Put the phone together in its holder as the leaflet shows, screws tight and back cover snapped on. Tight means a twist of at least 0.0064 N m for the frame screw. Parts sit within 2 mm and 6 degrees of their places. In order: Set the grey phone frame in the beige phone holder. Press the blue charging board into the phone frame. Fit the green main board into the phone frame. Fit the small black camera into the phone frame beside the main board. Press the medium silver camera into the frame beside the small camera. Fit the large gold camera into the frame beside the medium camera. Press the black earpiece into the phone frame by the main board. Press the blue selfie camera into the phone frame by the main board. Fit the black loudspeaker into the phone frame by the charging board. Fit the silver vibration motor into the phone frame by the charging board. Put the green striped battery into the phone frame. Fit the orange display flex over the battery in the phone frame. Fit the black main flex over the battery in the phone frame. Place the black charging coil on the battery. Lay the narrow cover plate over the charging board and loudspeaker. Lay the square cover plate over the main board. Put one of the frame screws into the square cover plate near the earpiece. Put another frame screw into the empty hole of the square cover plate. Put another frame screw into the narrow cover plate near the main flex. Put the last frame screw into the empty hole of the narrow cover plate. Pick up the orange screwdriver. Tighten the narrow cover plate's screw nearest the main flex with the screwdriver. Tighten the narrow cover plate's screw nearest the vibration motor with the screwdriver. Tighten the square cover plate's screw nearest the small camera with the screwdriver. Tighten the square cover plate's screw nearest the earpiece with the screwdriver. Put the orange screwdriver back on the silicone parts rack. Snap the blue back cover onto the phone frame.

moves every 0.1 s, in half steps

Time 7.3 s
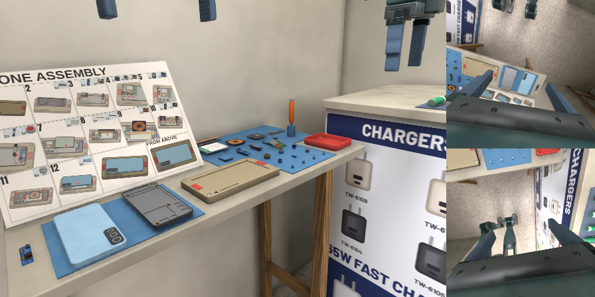C518 R584511386500600500574500568110e657451372 L486490333501600499427500432110e469464266

hold
hold
R503500502500502500500
R507498504500504500500
R512496508501506503500
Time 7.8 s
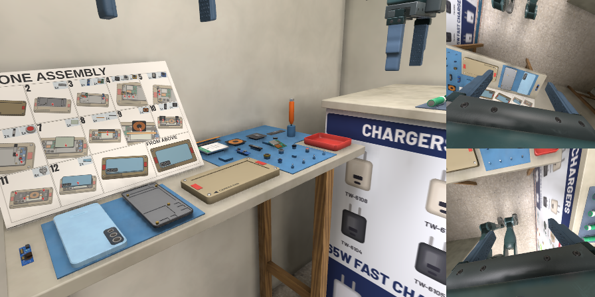C518 R585511387499600500575500566110e658451372 L486490333501600499427500432110e469464266

R518496509501508503500e520508491
R522498510500510504500
R524496511500512504500e526510488
R527498513497514505500
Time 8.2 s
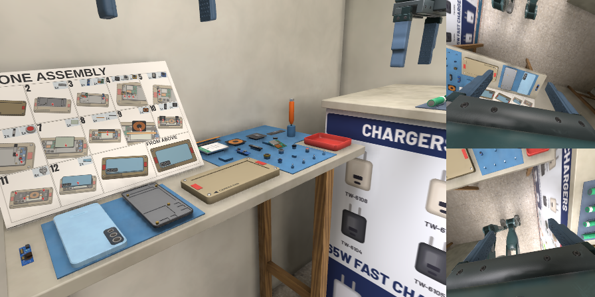C518 R590510389496600500580503560110e663454370 L486490333501600499427500432110e469464266

R530498512497516505500e532518487
R530502512496518507500e533524486
R530502509496518507500e535528487
R529506507495516508500e534536488
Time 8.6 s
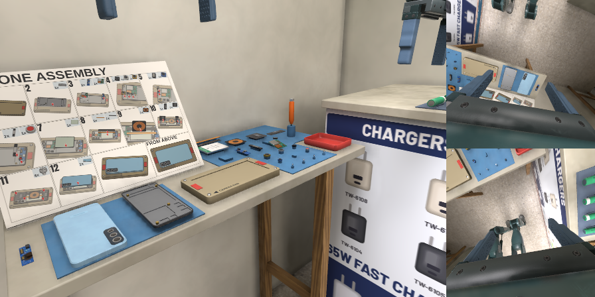C518 R596510391491600498587509549110e670459368 L486490333501600499427500432110e469464266

R525510506494516510500
R521514504491514511500e530548493
R516514501489512510500
R508516495489510510500
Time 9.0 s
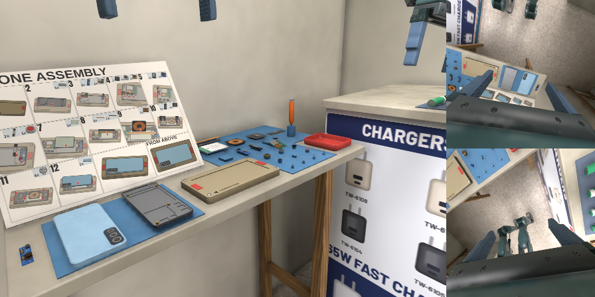C518 R600513392482598492590520539110e677469366 L486490333501600499427500432110e469464266

R500520493489508510500e512556503
R492522490488506511500e506560509
R483520489488504511500e497560515
R474516485489500510500
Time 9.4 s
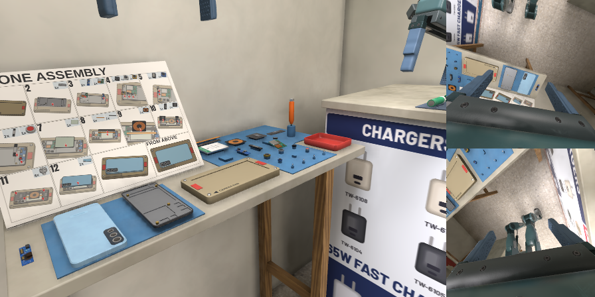C518 R597517390473595485589530534110e678482368 L486490333501600499427500432110e469464266

R469518482490496505500
R461512480490492505500e471556531
R455510481492490505500e465544532
R452504479496488502500e461528532 Le502504501
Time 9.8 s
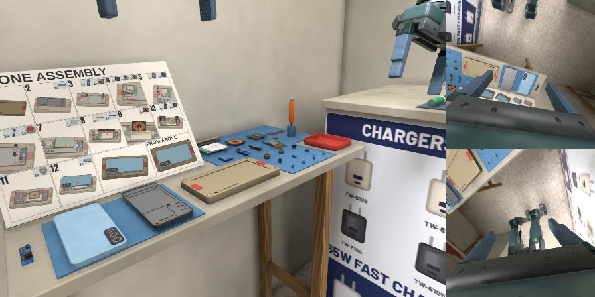C518 R589520386471593477586536537110e672492374 L486490333501600499427500432110e469463266

R451502476497486501500e454524535
R448492474498484499500e446516539
R450490475502484497500e446502536
R456492476506484494500e446496532
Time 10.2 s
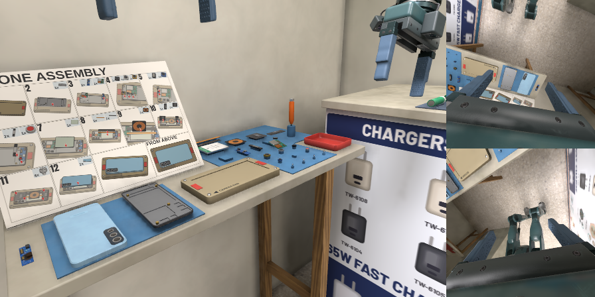C518 R579519381476594474582534546110e662496381 L486490333501600499427500432110e469464266

R457488477509484494500e447486530
R461488480510486492500e448480526
R466486483510486492500e450478523 Le500502500
R470486483513488491500e455470519
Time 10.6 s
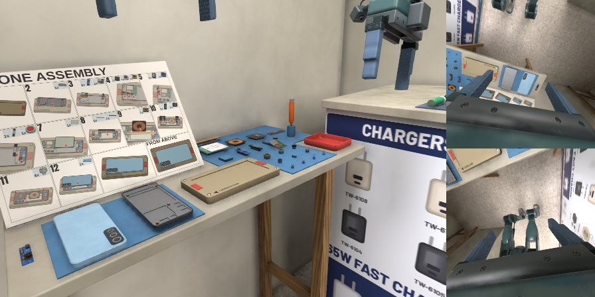C518 R571516376484597479578525557110e650492387 L486490333501600499427500432110e469464266

R475486487514490490500e457470515 Le502506501
R479484489515490491500e459464512
R484486492515492491500e466468509
R485484493515492491500e468464506
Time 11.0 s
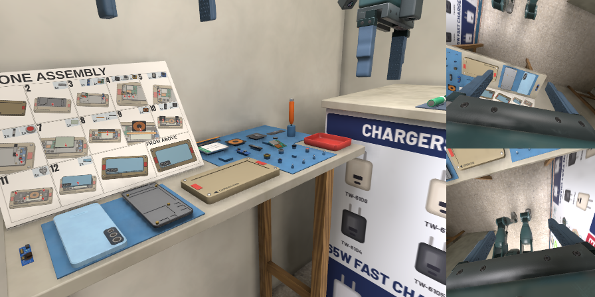C518 R567513374492599488576514564110e642485390 L486490333501600499427500432110e469464266

R489488495513494491500
R492490497512496493500e477472502
R494490498510498495500
R495492497508498495500e488476500
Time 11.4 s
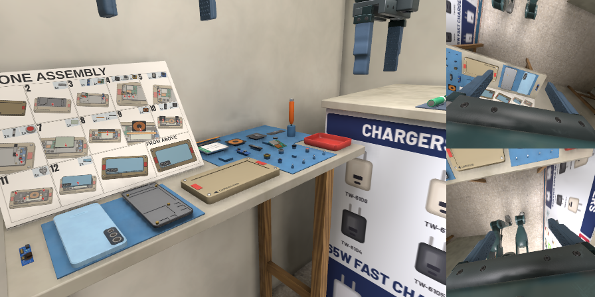C518 R565511373498600498574503567110e637479391 L486490333501600499427500432110e469464266

R497496501506498494500
R497494501
R498498499503500499500
R500500500
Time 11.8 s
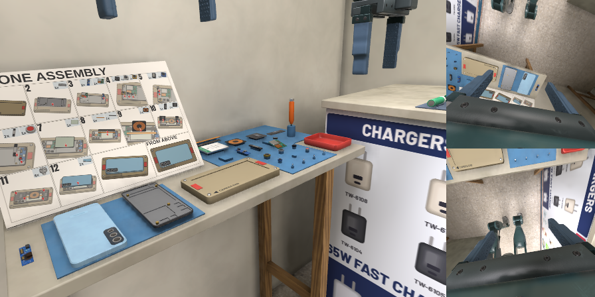C518 R565510373500600501574500568110e635477391 L486490333501600499427500432110e469464266

hold
hold
B502499500
B510497498
B521493495
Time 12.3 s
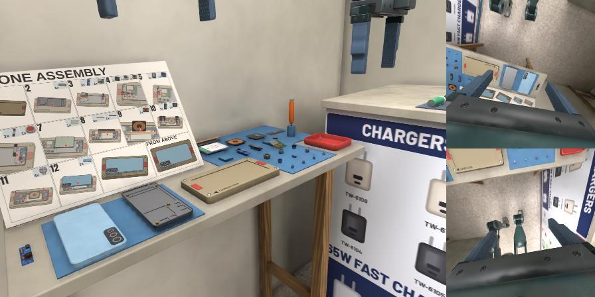C518 R564510374500600501574500567110e634477392 L486490334501600499427500432110e469464268

B533489493
B543485491
B551482489
B558480488
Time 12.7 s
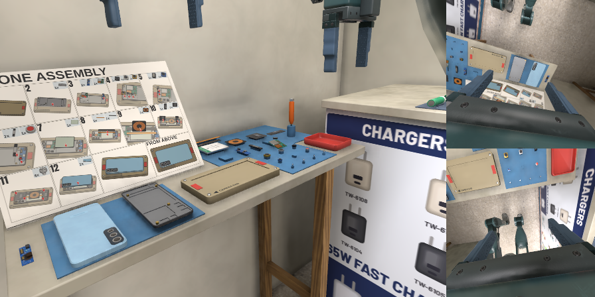C518 R559510395500600501576500565110e631477407 L480490357501600499425500434110e462464287

B561479487
B562479487
R500500500 B560479487
B557481488
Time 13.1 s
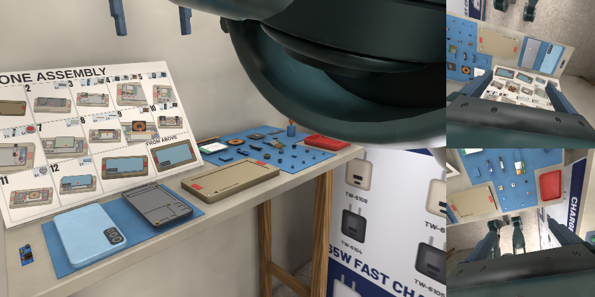C518 R553510421500600500578500562110e625477431 L472490387501600499422500437110e452464318

B552482489
B543485491
B533489493
B521493495
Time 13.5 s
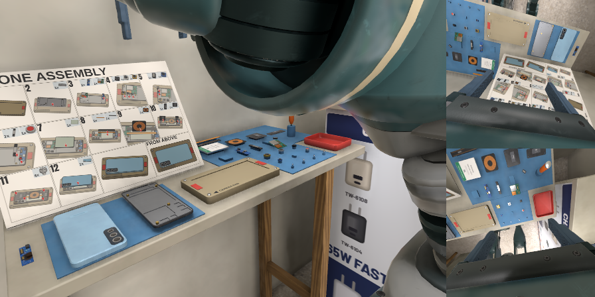C518 R550510439500600500580500560110e622477448 L468490407501600498421500439110e445464340

B510497498
hold
hold
hold
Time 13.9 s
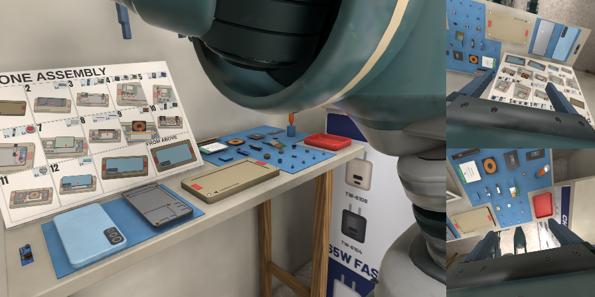C518 R550510440500600501580500560110e621477451 L468490408501600499420500439110e444464343

hold
hold
hold
hold
E509513
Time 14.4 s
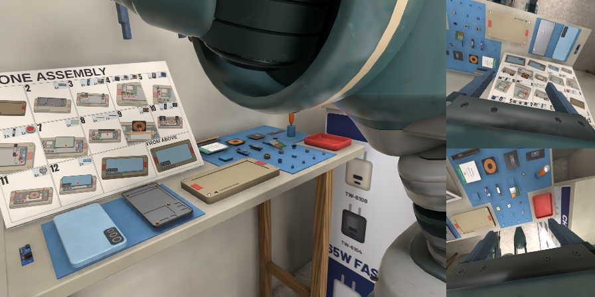C518 R550510440500600501580500560110e621477451 L468490408501600499420500439110e444464343

E525534
E539552
E539553
hold
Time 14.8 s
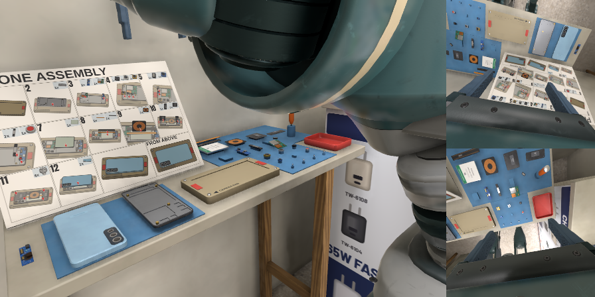C518 R550510440500600501580500560110e621477451 L468490408501600499420500439110e444464343

hold
hold
hold
hold
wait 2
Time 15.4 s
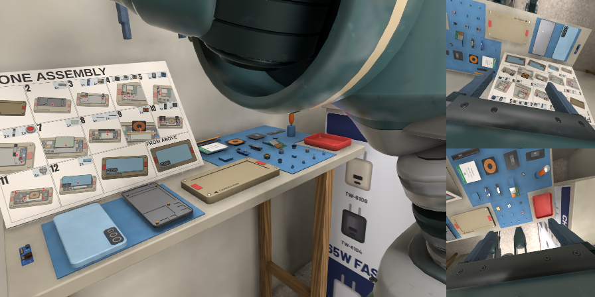C518 R550510440500600501580500560110e621477451 L468490408501600499420500439110e444464343

L494516508511500508500e492496484
L488532513522500517500e487496468
L485540514526500519500
L485538514526500519500
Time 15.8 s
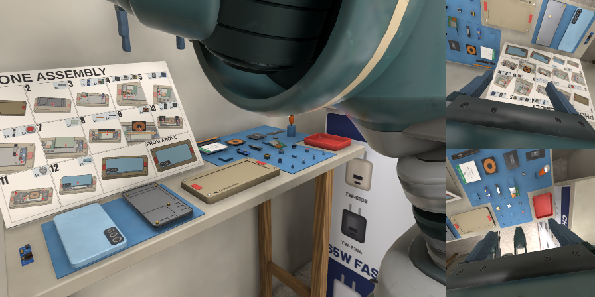C518 R550510440500600501580500560110e621477451 L465497410490599513420500439110e442464338

L486538515527502520500
L486536515527502520500
L485536514527500518500
L485536514527500518500
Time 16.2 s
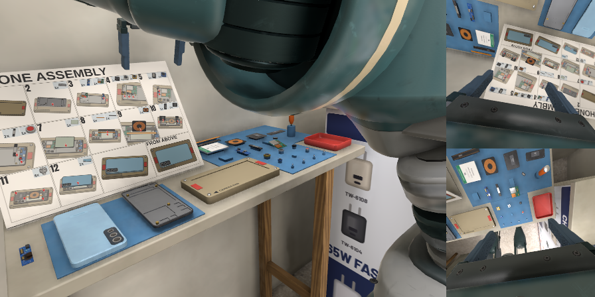C518 R550510440500600501580500560110e621477451 L462505413476592532420501440110e438469333

L485534514526500519500
L485534514526500519500e490514480
L486534515526500519500
L488536513527502520500
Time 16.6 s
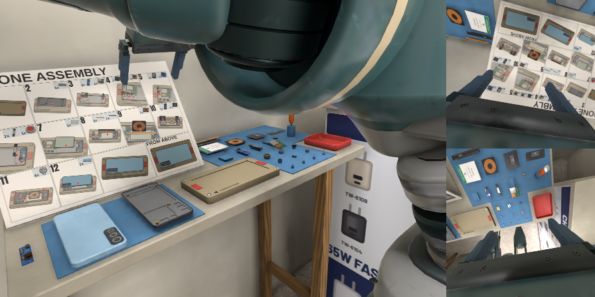C518 R550510440500600501580500560110e621477451 L459512416464580549420501440110e436472329

L489536514527502520500
L486534515526500519500
L486534515526500519500
L488532513527500518500
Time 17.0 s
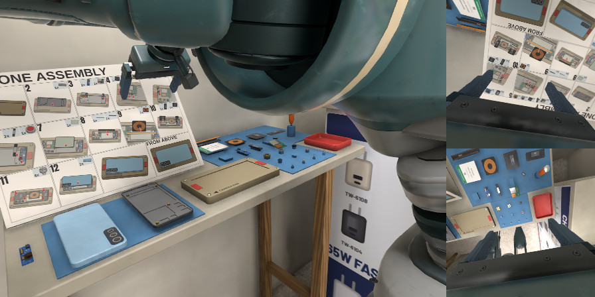C518 R550510440500600501580500560110e621477451 L457520419454563563419501441110e435479327

L492520507517500510500
hold
hold
L493482510
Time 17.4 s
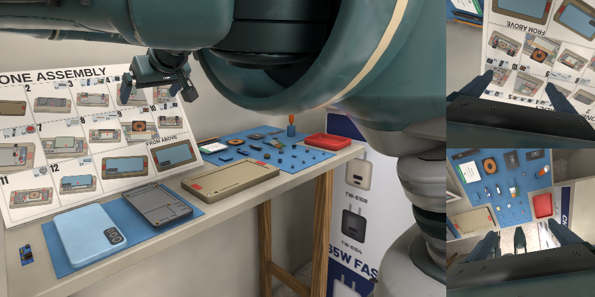C518 R550510440500600501580500560110e621477451 L456521420452558566419501441110e434482327

L485466516499500502500
L483460520
L482460521
L482460521
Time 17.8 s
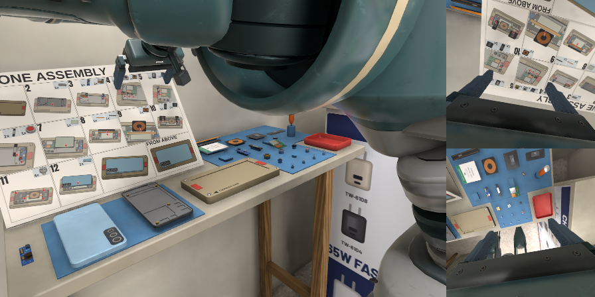C518 R550510440500600501580500560110e621477451 L452513424452558566420500441110e435478328

L482462521
L483462520
L484464518
L489476512
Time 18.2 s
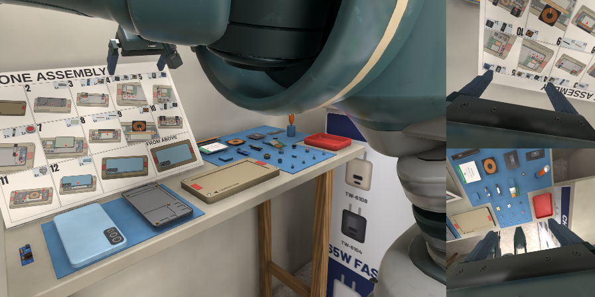C518 R550510440500600501580500560110e621477451 L449505428452558566419500441110e436475329

hold
hold
hold
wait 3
L501502498
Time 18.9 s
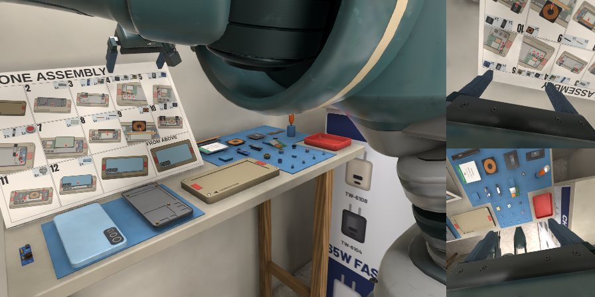C518 R550510440500600501580500560110e621477451 L448505429452558566419500441110e436475329

hold
hold
hold
L478500486
L459498472
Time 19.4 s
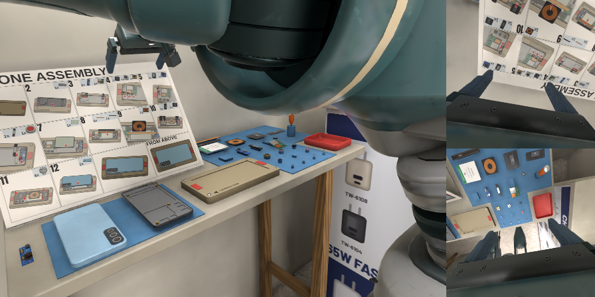C518 R550510440500600501580500560110e621477451 L448505428452558566419500441110e435475327

L448500463500502500500
L449502465
L451504469
L452502471
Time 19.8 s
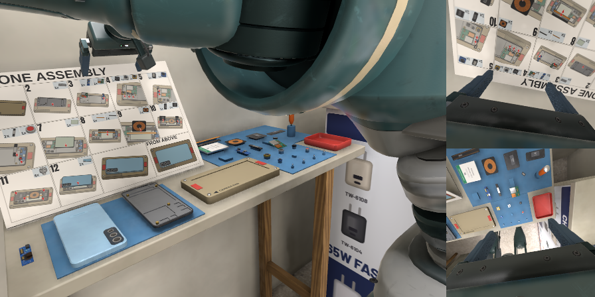C518 R550510440500600501580500560110e621477451 L436505420453558566419500441110e433477315

L454500471
L453500470e497502453
L451498469
L454498468502500501500
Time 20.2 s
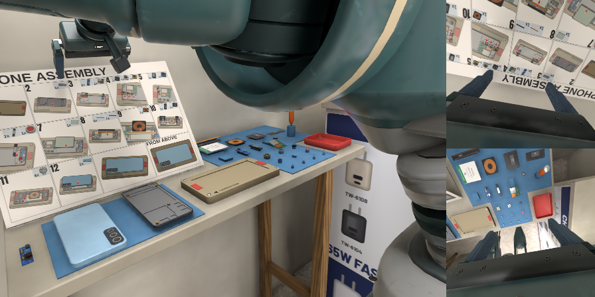C518 R550510440500600501580500560110e621476451 L426505414453558566419500441110e432478305

L473500480
L490500493
hold
hold
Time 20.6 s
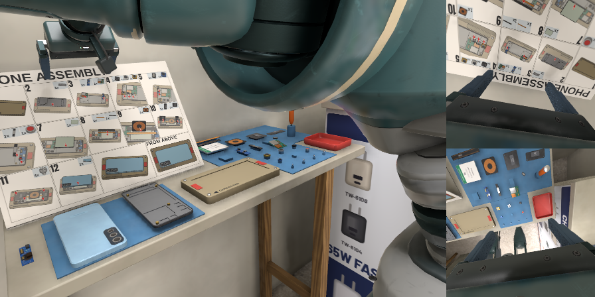C518 R550510440500600501580500560110e621476451 L422505411452558566419500441110e432479302

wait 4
L502498501
hold
hold
hold
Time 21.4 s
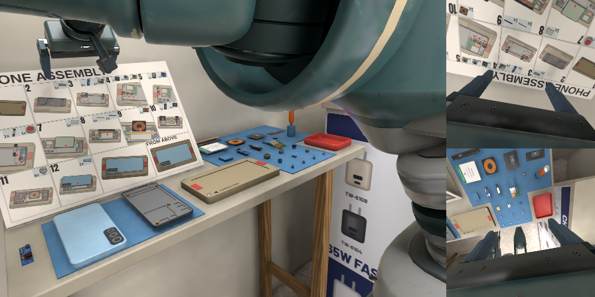C518 R550510440500600501580500560110e621476451 L423505411452558566419500441110e432479302

L502516491
L506534482
L510544477
L511544476498498499500
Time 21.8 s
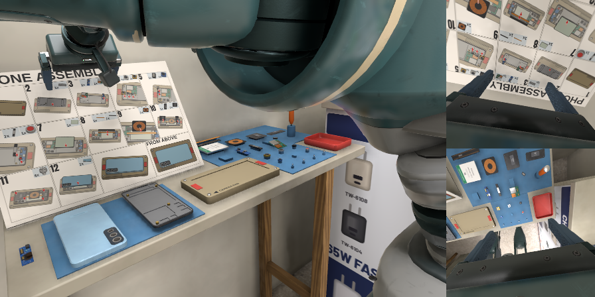C518 R550510440500600501580500560110e621476451 L424512408452558566419500441110e432482299

L510544477
L508544476
L508544476
L508540479
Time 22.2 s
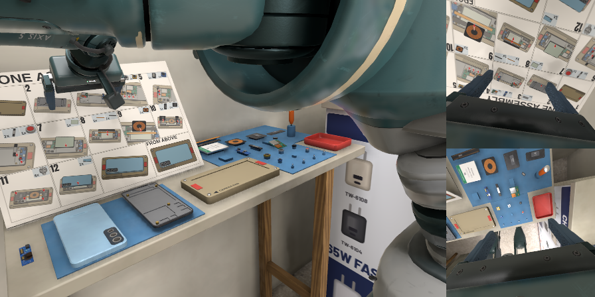C518 R550510440500600501580500560110e621476451 L426521403452558566420500441110e433485295

L505524486501500498500
hold
L500502500
hold
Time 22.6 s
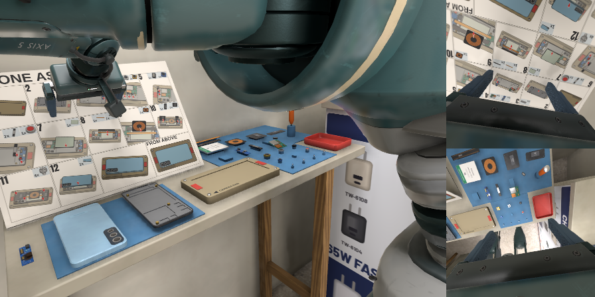C518 R550510440500600501580500560110e621476451 L426523402452558566419501441110e433487293

hold
hold
L482500487
L466500475
L457500471
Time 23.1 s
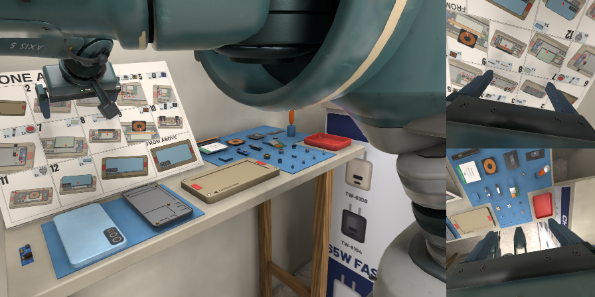C518 R550510440500600500580500560110e621476451 L424523400452558566420501441110e434487290

L456500472
L457502471
L458502469
L458502469
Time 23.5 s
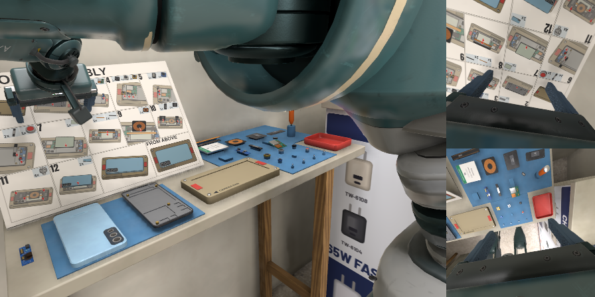C518 R550510440500600501580500560110e621476451 L415523394452558566419501441110e436488282

L459502472499500502500
L460502470
L461502469
L457500468
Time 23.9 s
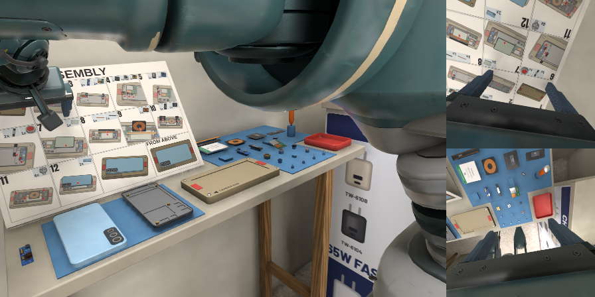C518 R550510440500600501580500560110e621476451 L406524387452558566419500441110e439488276

L460500473
L476500482
hold
L500500500
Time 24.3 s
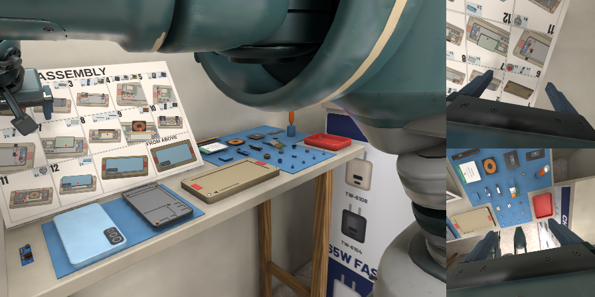C518 R550510440500600501580500560110e621476451 L400524382452558566419500441110e440489273

hold
hold
hold
L503516492
L506534485
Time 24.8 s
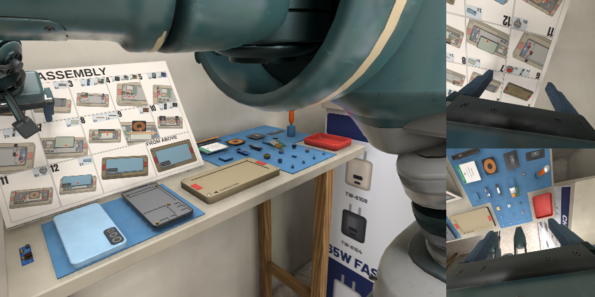C518 R550510440500600501580500560110e621476451 L400526381452558566419500441110e440489272

L510542480
L512540481
L512540481
L510542483
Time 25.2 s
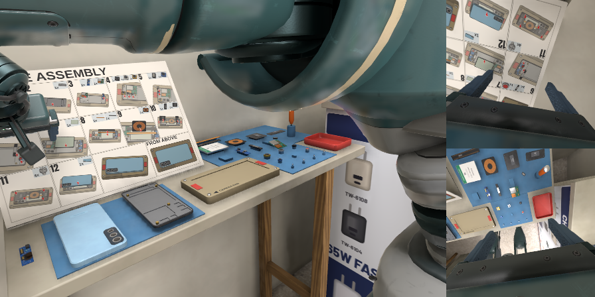C518 R550510440500600501580500560110e621476451 L402535377452558566419500441110e442490269

L510542483501500498500
L510538483
L508522489
L504508495
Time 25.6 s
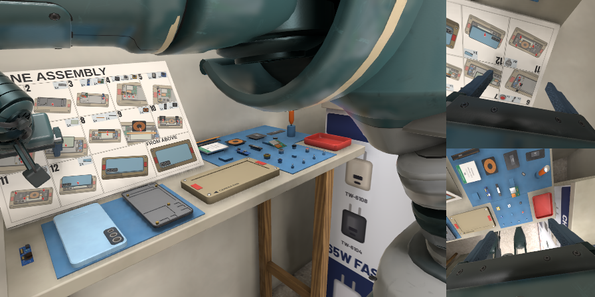C518 R550510440500600501580500560110e621476451 L404541375452558566419501441110e443491267

hold
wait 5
L497500500
hold
L500500500
